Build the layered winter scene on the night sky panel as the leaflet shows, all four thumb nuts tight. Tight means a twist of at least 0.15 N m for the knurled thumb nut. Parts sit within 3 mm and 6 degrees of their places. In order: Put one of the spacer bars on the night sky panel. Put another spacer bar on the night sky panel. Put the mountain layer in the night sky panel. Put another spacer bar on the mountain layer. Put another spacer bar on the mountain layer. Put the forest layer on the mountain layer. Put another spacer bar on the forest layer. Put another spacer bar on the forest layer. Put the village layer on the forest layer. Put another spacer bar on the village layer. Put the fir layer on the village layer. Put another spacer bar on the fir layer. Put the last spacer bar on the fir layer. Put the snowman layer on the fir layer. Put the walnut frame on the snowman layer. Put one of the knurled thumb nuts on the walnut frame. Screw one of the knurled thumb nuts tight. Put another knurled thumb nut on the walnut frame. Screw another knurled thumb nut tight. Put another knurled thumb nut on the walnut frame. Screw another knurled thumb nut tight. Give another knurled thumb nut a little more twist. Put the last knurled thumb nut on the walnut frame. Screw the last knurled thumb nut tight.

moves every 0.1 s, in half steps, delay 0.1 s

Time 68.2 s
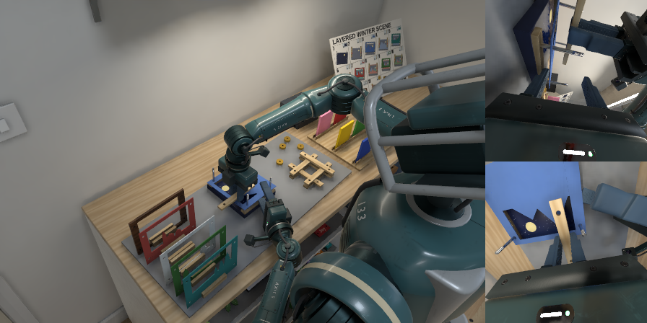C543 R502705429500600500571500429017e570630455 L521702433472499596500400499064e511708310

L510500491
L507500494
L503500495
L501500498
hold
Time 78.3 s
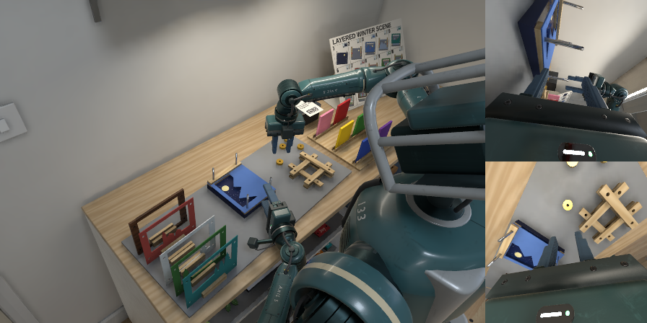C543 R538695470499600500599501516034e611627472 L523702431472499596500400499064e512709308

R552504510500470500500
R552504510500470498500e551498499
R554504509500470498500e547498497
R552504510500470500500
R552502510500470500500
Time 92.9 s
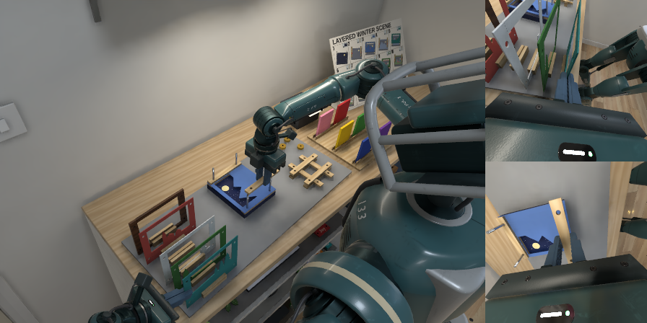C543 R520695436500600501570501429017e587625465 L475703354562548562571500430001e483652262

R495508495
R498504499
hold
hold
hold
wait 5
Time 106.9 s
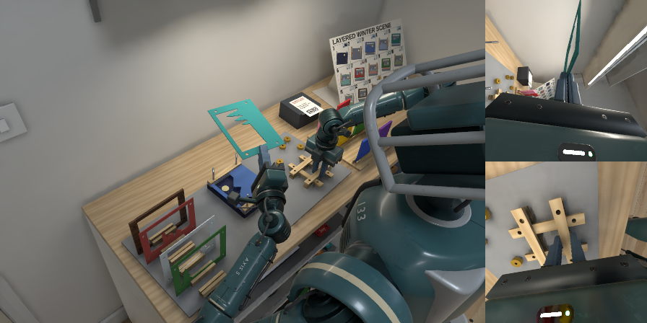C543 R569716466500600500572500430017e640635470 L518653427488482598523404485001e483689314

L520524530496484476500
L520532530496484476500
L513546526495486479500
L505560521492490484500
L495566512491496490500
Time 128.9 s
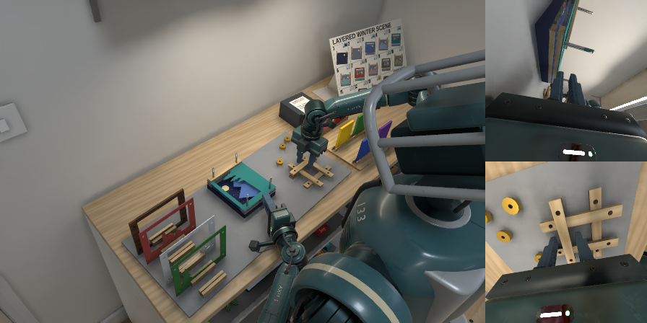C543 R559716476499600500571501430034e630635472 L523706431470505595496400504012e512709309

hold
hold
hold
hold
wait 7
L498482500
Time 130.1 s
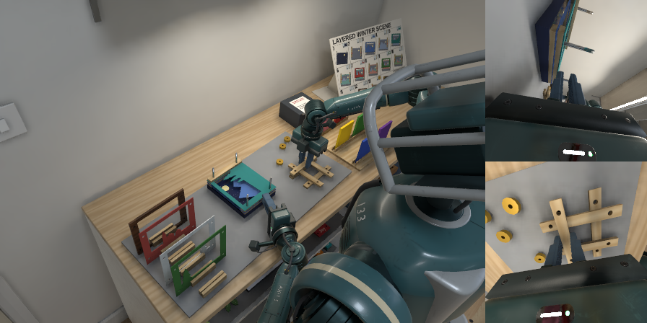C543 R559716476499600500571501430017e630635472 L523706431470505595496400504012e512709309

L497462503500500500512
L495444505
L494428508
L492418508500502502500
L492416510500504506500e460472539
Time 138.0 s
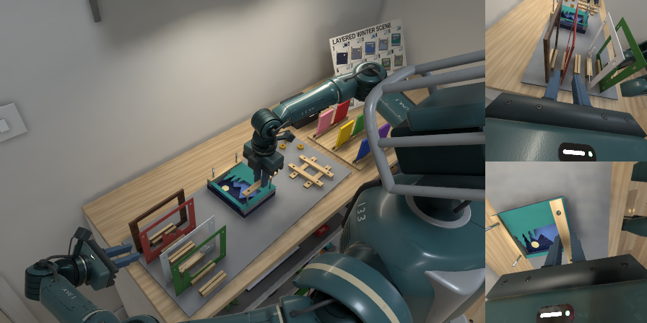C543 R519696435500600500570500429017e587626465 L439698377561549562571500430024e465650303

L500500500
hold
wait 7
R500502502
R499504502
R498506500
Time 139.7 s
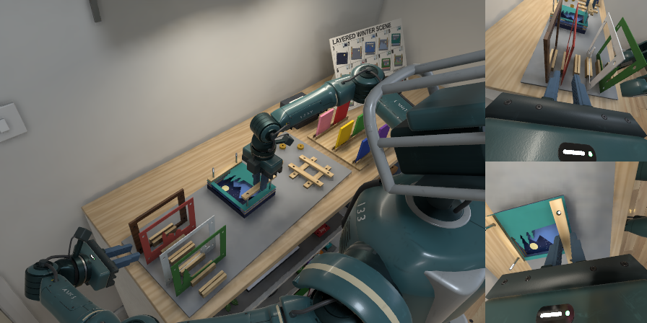C543 R518699435500600500571500429017e586628465 L439698377561549562571500430024e465650303

R500510500
R500512500
R500512500
R500512500
R500512500
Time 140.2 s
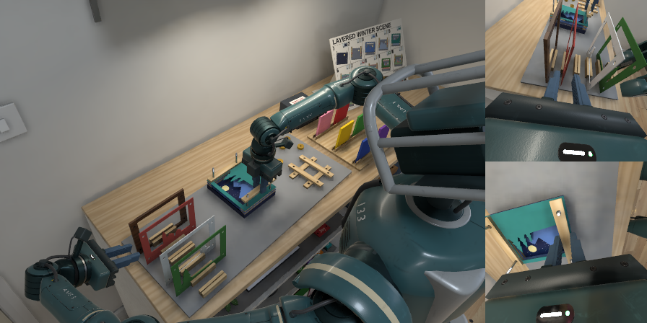C543 R518702435499600500571500429017e585629465 L439698377561549562571500430024e465650303

R500510500
R500510500
R500510500
R500510500
R500512500
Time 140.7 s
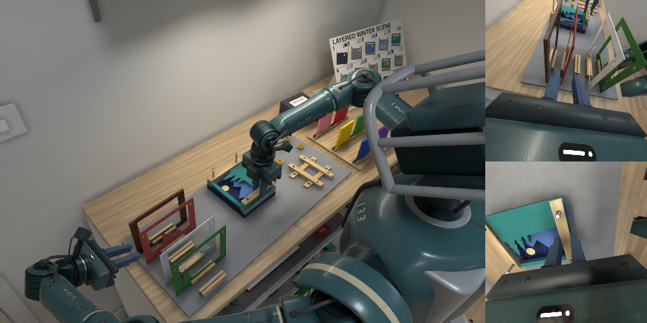C543 R518705435500600500571500429017e585631465 L439698377561549562571500430024e465650303

R500512500
R500512500
R500512500
R500510500
R500506500
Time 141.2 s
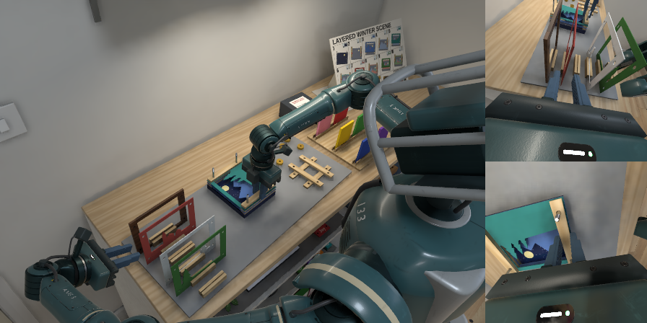C543 R518709435500600500571500429017e585633465 L439698377561549562571500430024e465650303

hold
hold
R500500500500502500517
hold
hold
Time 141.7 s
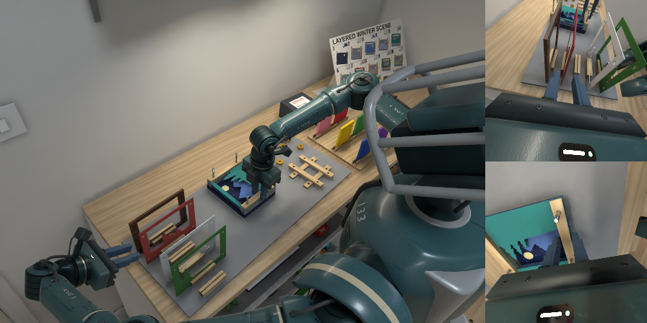C543 R518709435499600500570500429027e585633465 L439698377561549562571500430024e465650303

hold
hold
hold
R500484500
R500466500
R500446500
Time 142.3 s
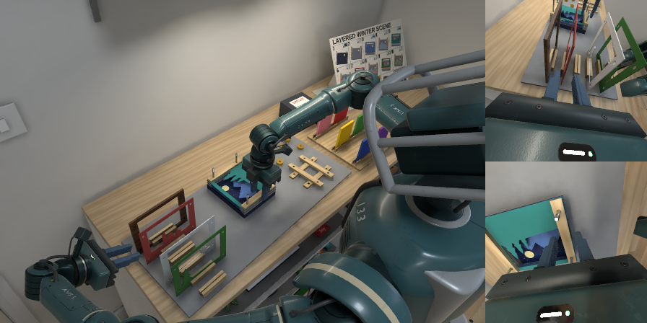C543 R518707435499600500570500429034e585633465 L439698377561549562571500430024e465650303

R502436501500498500500
R508440506500490500500
R515454511500482500500
R523476517500476500500e527482508
R526494520500470500500
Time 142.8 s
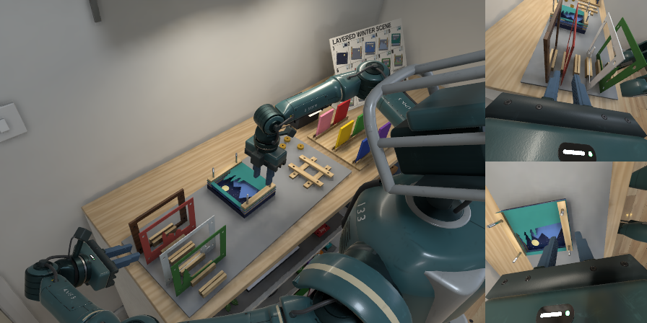C543 R521692436499600500577501436034e589626466 L439698377561549562571500430024e465650303

R528504520500468500500
R528506520500470500500
R528504520500470500500
R526504522500470498500
R526504522500470498500
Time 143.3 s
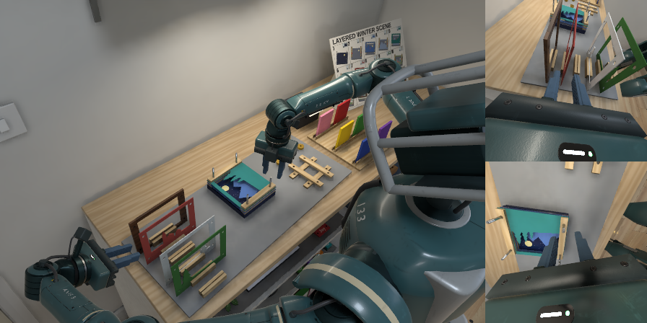C543 R529693442499600500592501461034e598625469 L439698377561549562571500430024e465650303

R528504520500470500500
R528502520500470500500
R528502520500468500500
R528504520500468500500
R528506520500470500500
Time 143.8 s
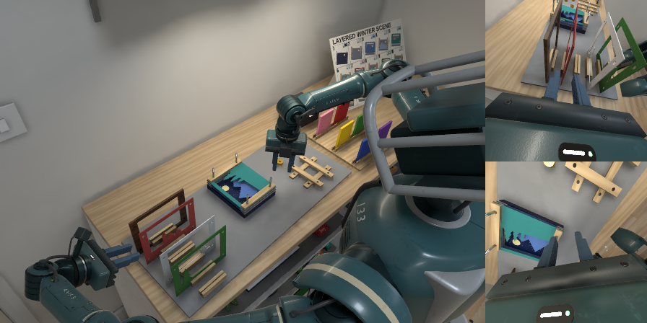C543 R536694448499600499600501490034e606627471 L439698377561549562571500430024e465650303

R528504520502470500500
R528504520502470500500e530496503
R528504520500470500500
R528504520500470500500
R528504520500470498500
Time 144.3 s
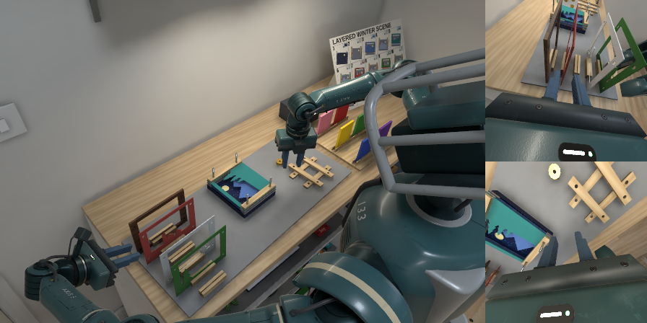C543 R544695454499600499598501520034e615628472 L439698377561549562571500430024e465649303

R526502522500470498500
R526502522500470500500
R528504522500470500500
R528504520500470500500
R528504520500470500500
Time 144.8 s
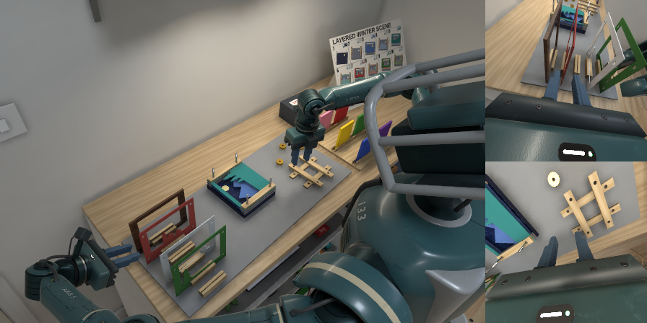C543 R552696460500600499588501547034e624629472 L439698377561549562571500430024e465649303

R528506520500470500500
R526514520500470500500
R521538517500474500500
R516562513500482500500
R510572506500490500500e496518501
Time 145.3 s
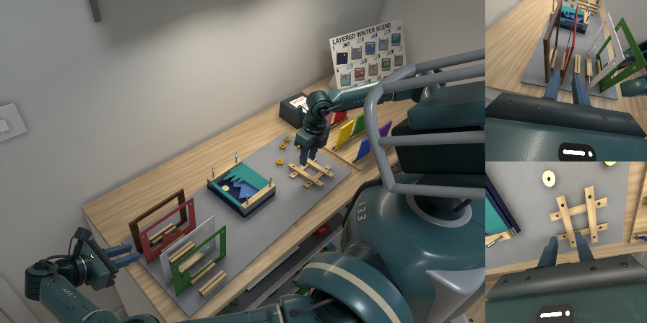C543 R558702465500600499572501569034e631632472 L439698377561549562571500430024e465649303

R504570501
R500552498
R500532500
R500518500
R500512500
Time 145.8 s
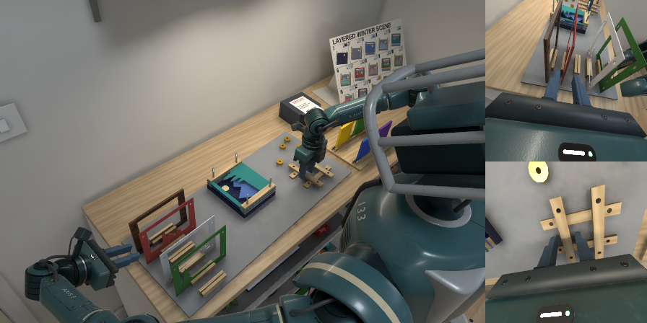C543 R559717466500600499570501571034e630637472 L439698377561549562571500430024e465649303

R500506500
hold
R500500500500500500466
hold
hold
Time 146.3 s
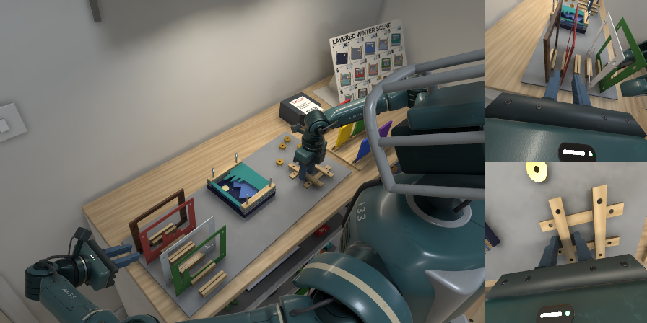C543 R559718466500600499570501571026e630637472 L439698377561549562571500430024e465649303

hold
hold
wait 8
L506504507
L512510514
L519516520
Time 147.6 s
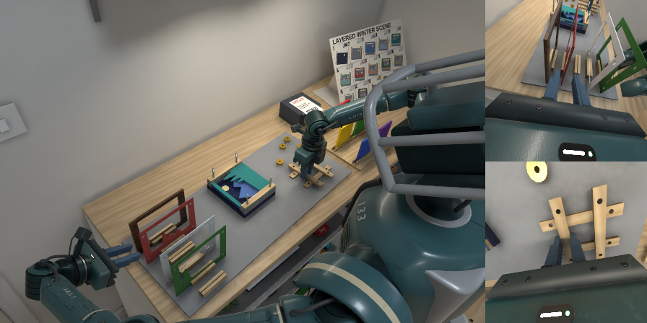C543 R559718466500600499570501571017e629637472 L439698378561549562571500430024e465649303

L523518525
L522516521
L514512515
L506506509502500500500
L503502503
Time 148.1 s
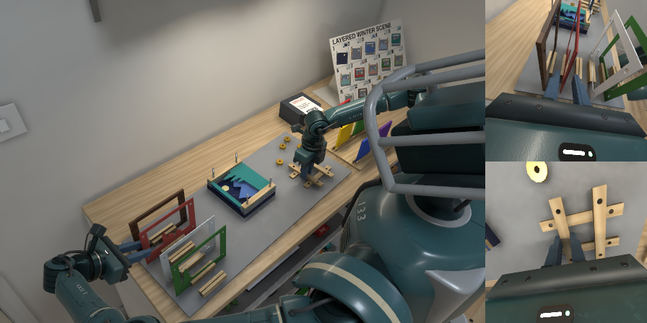C543 R559718466500600499570501571017e629637472 L444702383561549562571500430024e465651303

hold
hold
L500500500500500500476
hold
hold
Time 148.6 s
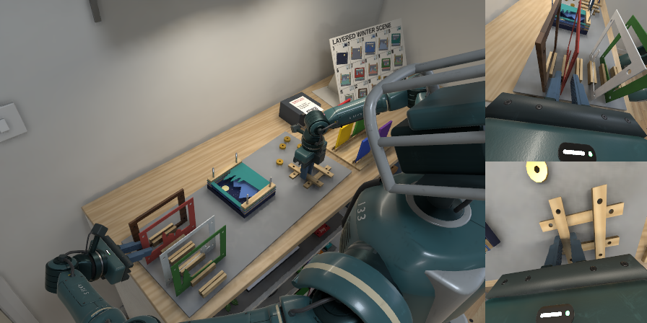C543 R559718466500600499570501571017e630637472 L445703384561548563571501430015e465652303

hold
hold
hold
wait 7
L500488500
L500472500
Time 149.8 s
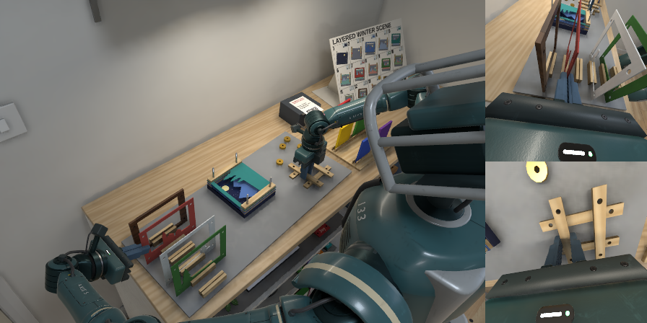C543 R559718466500600499570501571017e630637472 L445703384562548563571500430001e465652303

L500456500
L498442500
L500428500e496464484
L501420498e498460482
L501416498
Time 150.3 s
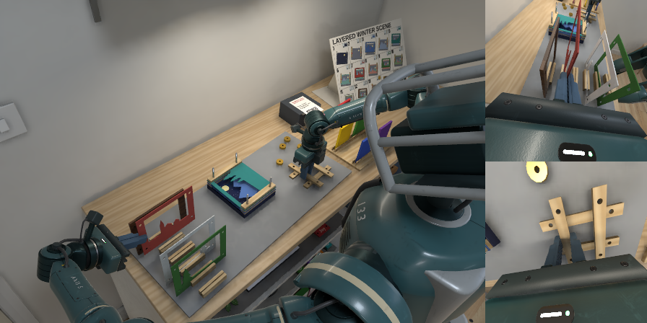C543 R559718466500600499570501571017e630638472 L445689384561548563571501430001e465645300

L500414500500500498500
L503416503499500496500
L508422508499500494500
L523438519496498484500
L536456528494494475500
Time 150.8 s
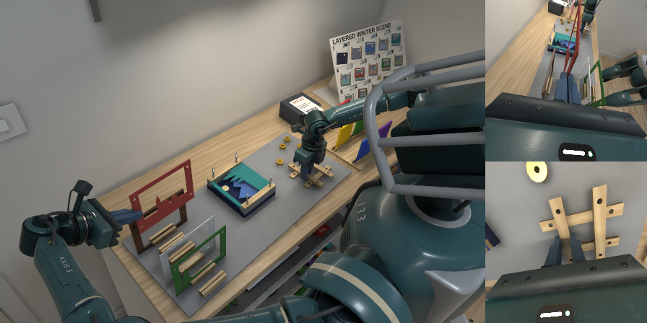C543 R559718466500600499570501571017e630638472 L446666384562547562571498430001e465637297

L539468533493494471500
L539474533491494471500e499494511
L542478535491492471500e500494506
L541478533493490473500
L543484532495488472500
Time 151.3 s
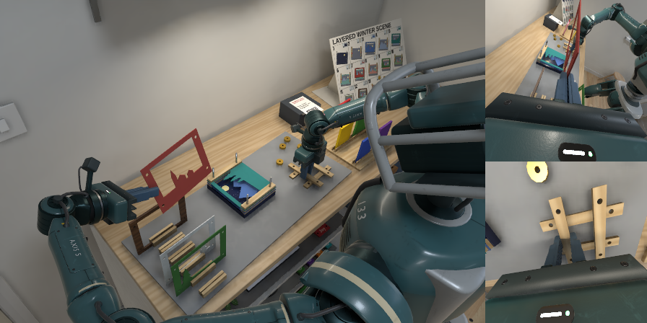C543 R559718466500600499570501571017e629637472 L456657393569535563572474436001e465635299

L543486532495486472500
L543490532496484474500
L543492532496482476500
L541498531496482476500
L538500530497480478500
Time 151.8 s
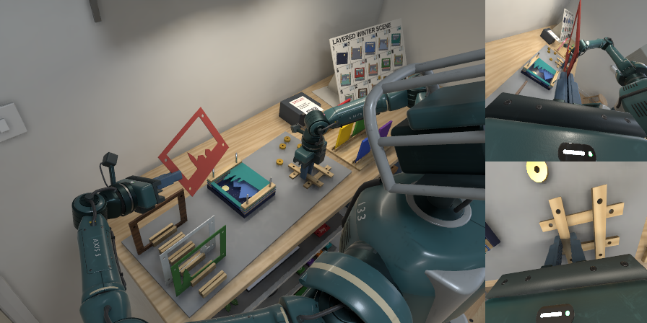C543 R559718466500600499570501571017e629637472 L469653403567521572571453448001e465637296

L539502532497478480500
L539504532497478480500e503502487
L538504530497478480500
L538504530497478480500
L538506530497478480500
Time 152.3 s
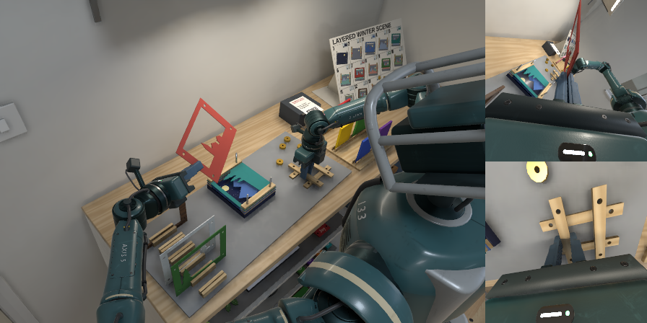C543 R559718466500600499570501571017e629637472 L480654411554511583569437464001e466639292

L536508530497476480500
L536508528497476480500
L537506526497478480500
L538508528497478480500
L538508530495476481500
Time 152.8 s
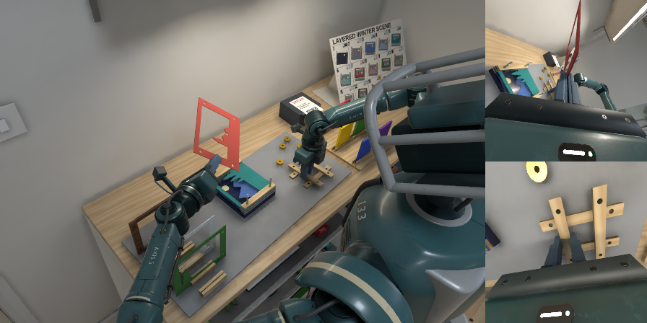C543 R559718466500600499570501571017e629637472 L490656419536505593562424480001e466645294

L538508528495476481500
L538508528497478480500
L538508528497478480500
L535508526498476482500
L533508523498478482500
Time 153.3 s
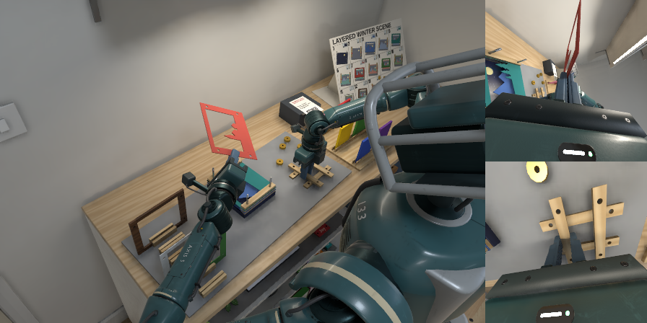C543 R559718466500600499570501571017e629637472 L501658427516504599548413496001e468659302

L525506518498482484500
L518504514500488490500
L513504511499492494500
L510502506499496496500
hold
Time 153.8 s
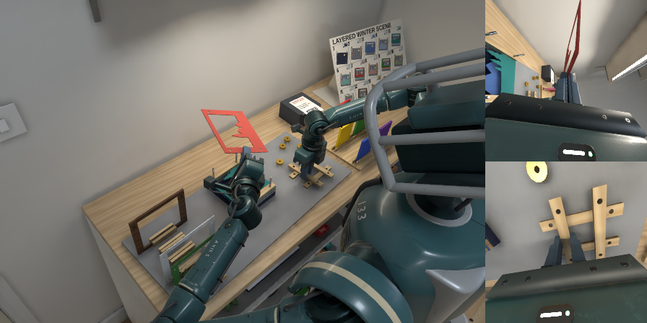C543 R559718466500600499570501571017e629637472 L507660432501505600537407504001e472671312

hold
hold
L503502503500496498500
L510504506499492494500
L517506510500490490500
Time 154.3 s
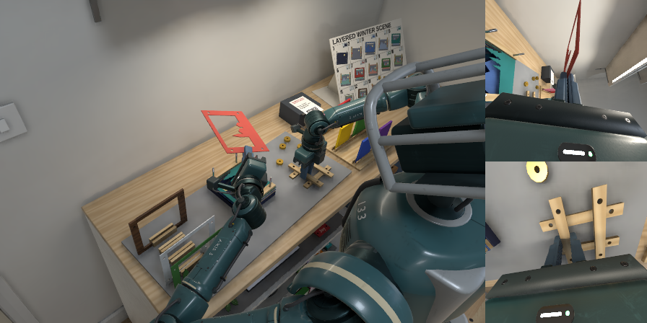C543 R559718466500600499570501571017e629637472 L508660433498505600535407505001e472672314

L520508516499488488500
L525514518500484484500
L529520517500480482500
L530528513501480481500
L527534510503482481500
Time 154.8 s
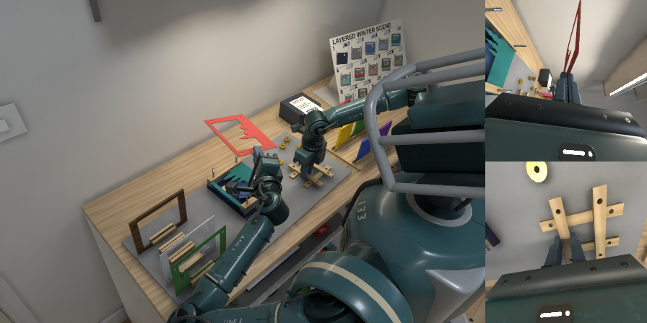C543 R559718466500600499570501571017e629637472 L515664437485507599520403510001e481683324

L519546501507484480500
L511556493512488483500
L505562488511492487500
L501564489510494489500
L500564492508496492500
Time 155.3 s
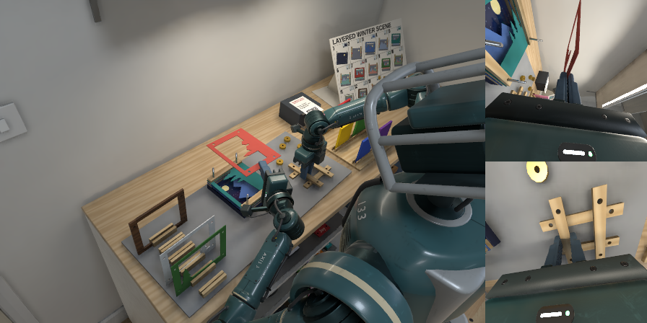C543 R559718466500600499570501571017e629637472 L519679436474502596503400503001e496698322

L501564496
L501558498501500498500
L500548500
L500534500
L500520500
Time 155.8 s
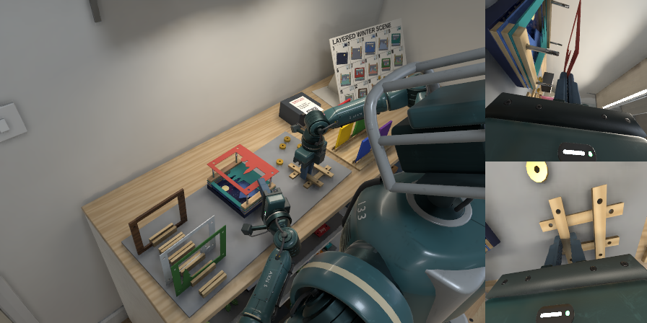C543 R559718466500600499570501571017e629637472 L519694436473500596500400500001e505705314

L498512500
L500508500
hold
hold
hold
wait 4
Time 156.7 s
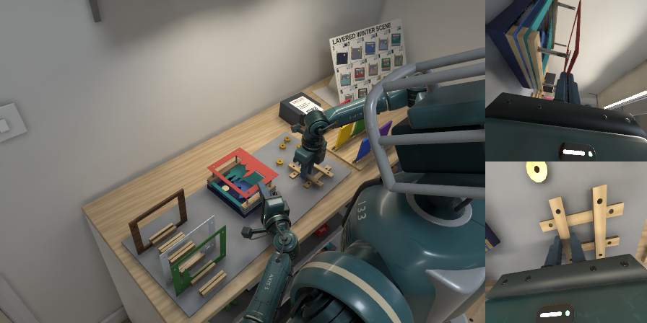C543 R559718466500600499570501571017e629637472 L519697436473500596500400500001e506705313

hold
R500484500
R500464500
R498444499500504500500
R492432500500510500500
R484442500500520498500
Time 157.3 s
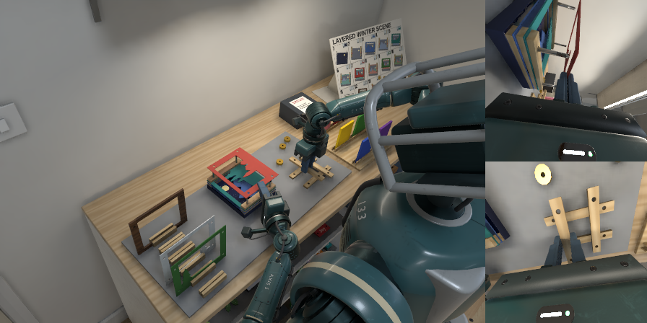C543 R559708465499600499572501569017e631635472 L519696436473500596500400500001e506705313

R477456500500528498500
R471466501500532500500
R471470501500532500500
R471470501500532500500
R471470499500532500500
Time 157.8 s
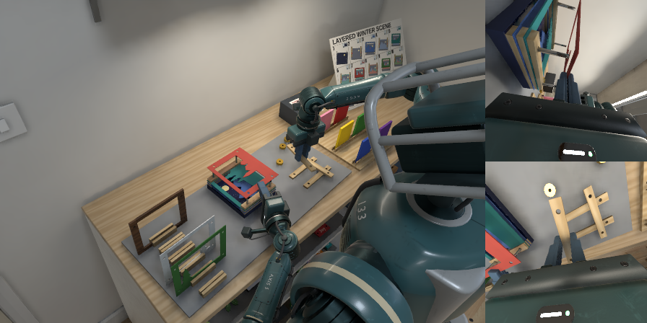C543 R552697465500600499588501547017e626631472 L519697436473500596500400500001e506705313

R471470499500532500500
R471472499500532500500
R469472500500532500500e473480499
R468476496500532500500
R465482492502532500500
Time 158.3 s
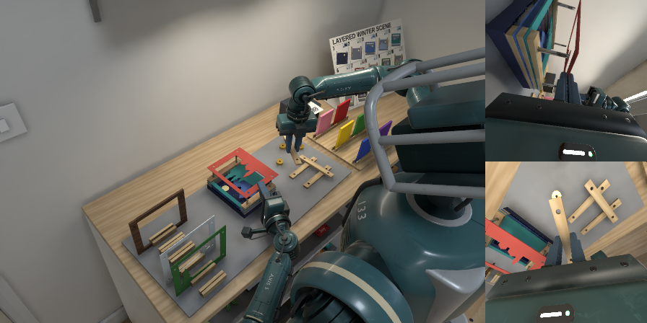C543 R544689465500600499598501517017e619627472 L519696436473500596500400500001e506705313

R460486489500532502500
R457492484500532502500
R454496481500532500500
R451500479500532500500
R451500479500532500500
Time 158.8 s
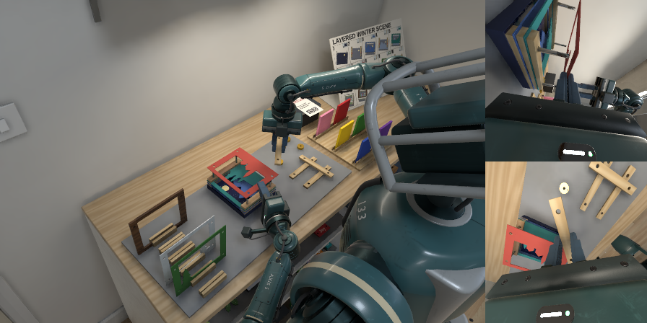C543 R532686461499600499599500486017e607625471 L519697436473500596500400500001e506705313

R449502478500532500500
R449502478500530500500
R449502478500530502500
R449502478500532502500e450492480
R449500478500532500500
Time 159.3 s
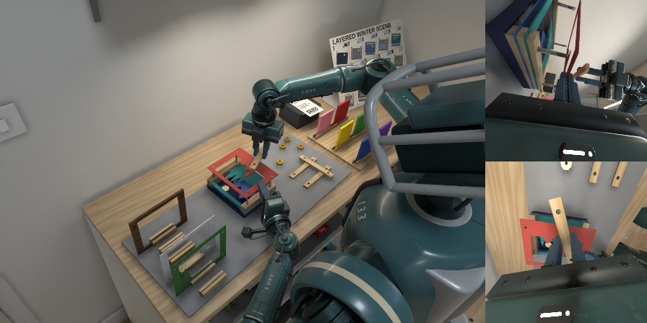C543 R518687454499600500590500457017e593624467 L519697436473500596500400500001e506705313

R449500478500532500500
R451500477500530502500
R455502478500528502500
R463502484500524500500
R475500490500516500500
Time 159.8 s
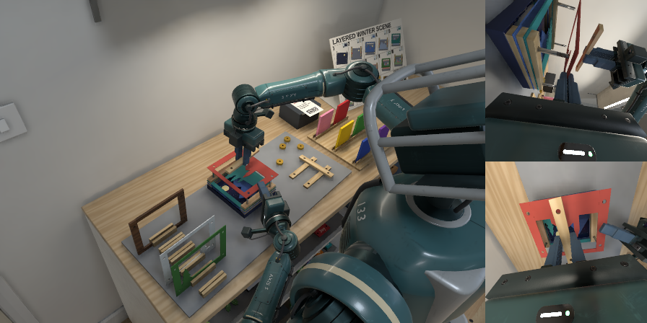C543 R504687448499600500574501433017e579624461 L519696435473500596500400500001e506706314

R486500495
R496500499500502502500 L500500500
R500500500
R502500500500500500500
hold
